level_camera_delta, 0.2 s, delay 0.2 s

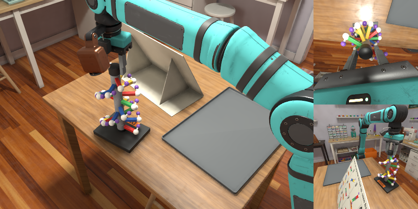R -131 482 714, 0 100 0, 91 0 -41, 50. Camera 1524, 0 66 75, 100 0 0

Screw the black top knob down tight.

R500500500499402500496
